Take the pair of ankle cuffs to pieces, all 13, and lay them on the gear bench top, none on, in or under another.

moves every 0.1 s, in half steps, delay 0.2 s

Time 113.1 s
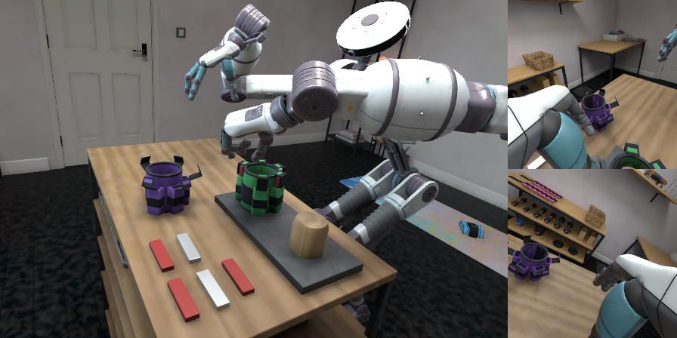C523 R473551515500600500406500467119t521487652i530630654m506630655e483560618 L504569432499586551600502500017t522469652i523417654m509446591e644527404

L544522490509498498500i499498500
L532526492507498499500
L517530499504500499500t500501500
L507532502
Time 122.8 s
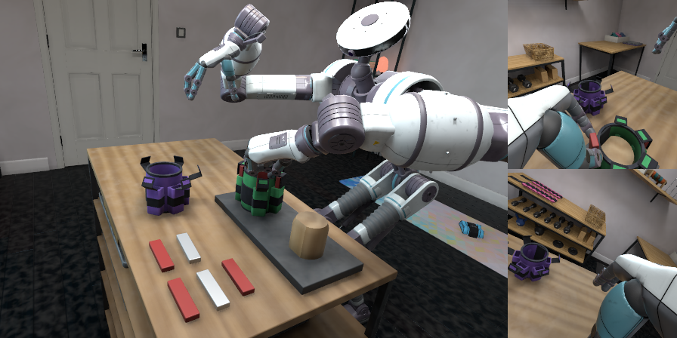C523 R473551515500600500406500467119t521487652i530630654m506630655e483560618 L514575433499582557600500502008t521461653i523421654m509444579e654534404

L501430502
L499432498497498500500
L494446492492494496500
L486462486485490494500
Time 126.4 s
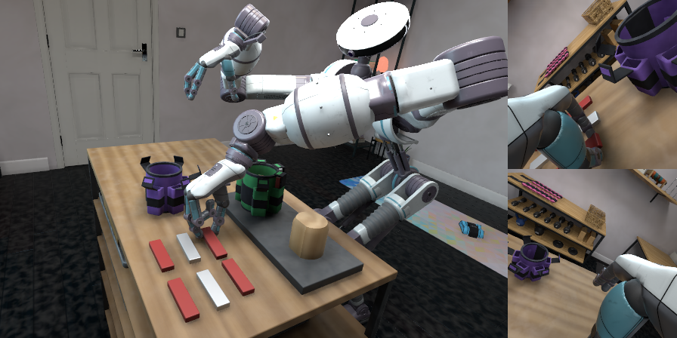C523 R473551515500600500406500467119t521487652i530630654m506630655e483560618 L484610414509598485586500551006t522459653i523422654m509444578e606510413

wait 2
L500502500t501490497i502510497
Lt500499500i500501500
Lt500501500i500499500
hold
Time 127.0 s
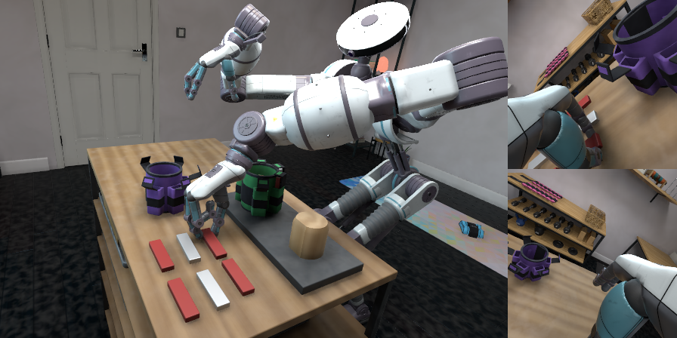C523 R473551515500600500406500467119t521487652i530630654m506630655e483560618 L484611414509598485586500551006t522460653i523422654m509444578e606510413

L499502498t500500499i500499500
Lt501500500i500498500
Lt500504500i499494500m500500501
Lt500507500i499491500m500501506
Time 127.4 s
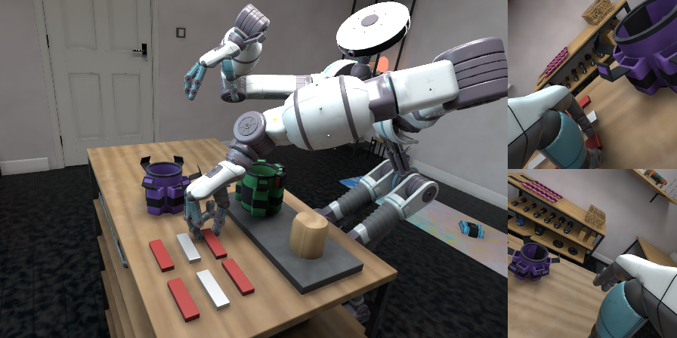C523 R473551515500600500406500467119t521487652i530630654m506630655e483560618 L484611414509598485586500551010t522462653i523421654m509444578e606510413

Lt500509500i499491500m500501507
Lt500508500i499493500m500500507
Lt500506500i499495501m499500507
Lt500501501i500501501m499501508
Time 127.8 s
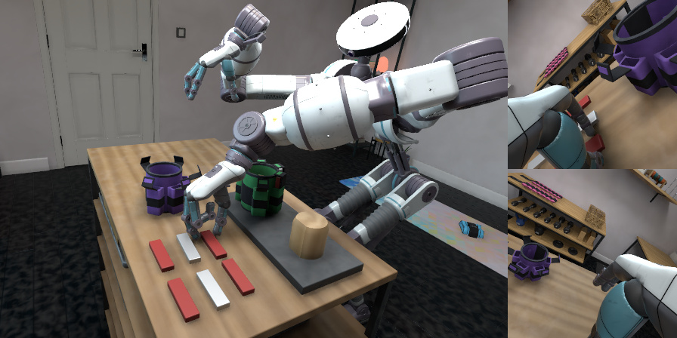C523 R473551515500600500406500467119t521487652i530630654m506630655e483560618 L484611414509598485586500551020t522469653i522412654m509445584e606510413

L500498500t500498501
L500492500t500497500i500502500
L502480499t500488498i501510498m500500498
L502466499t500499500i500503500m500500501
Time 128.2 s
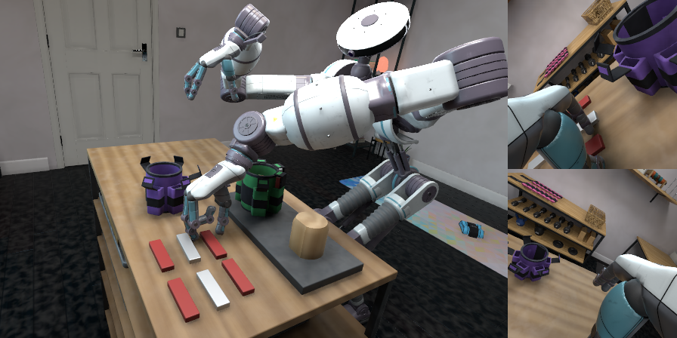C523 R473551515500600500406500467119t521487652i530630654m506630655e483560618 L484610414509598485586500551022t522471654i522411655m508446592e606510413

L505454496503502500500m500500501
L506442492
L509430485504504502500
L512420483504504502500
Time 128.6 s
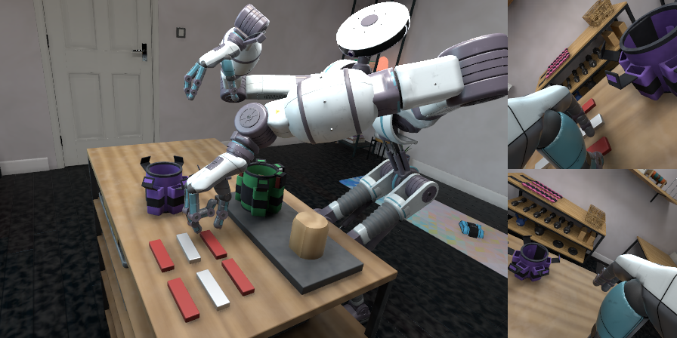C523 R473551515500600500406500467119t521487652i530630654m506630655e483560618 L484603413508599486586500550018t522468653i522415655m508446593e610507413

L519416479504506502500e551494492
L526416481504506502500
L535422479505506503500
L545428476506506501500
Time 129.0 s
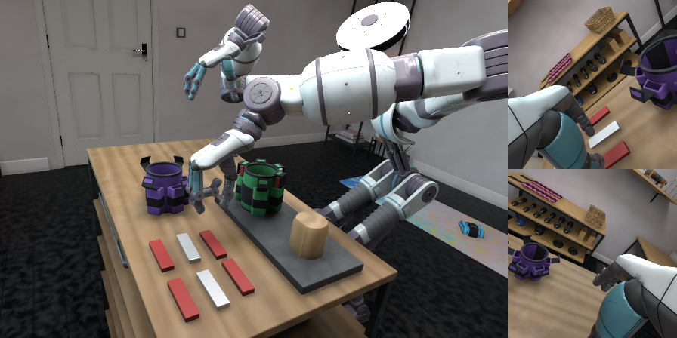C523 R472551515500600500406500467119t521487652i530630654m506630655e483560618 L487586410506599488588500547019t522469653i522414655m508446593e620506411

L557432474506504501500
L561434473504504502500
L565438472504504502500
L567440471504506499500
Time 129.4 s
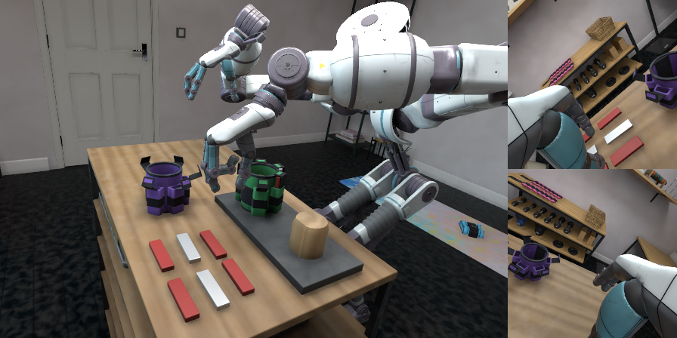C523 R472551515500600500406500467119t521487652i530630654m506630655e483560618 L497571405504600491590500544019t522469653i522414655m508446593e636508409

L567444471504506499500
L570448471503504500500
L574456473503502500500
L578460472503504500500
